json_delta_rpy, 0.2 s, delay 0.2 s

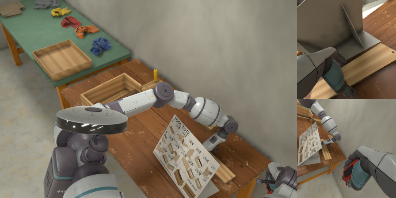R 747 -278 422, 3 2 -100, 57 82 3, 32, tips -1 31 149, 31 77 153, 8 89 155. L 762 211 30, 1 1 -100, 96 27 1, 103, tips 21 4 153, 30 -119 154, 6 -120 154. Base. Camera 80 -778 1500, 22 72 -66, 95 -31 -1

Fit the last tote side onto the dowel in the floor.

{"right": {"grip": 0.14}, "left": {"position": {"x": -0.1, "y": 0.0, "z": -1.0}}}
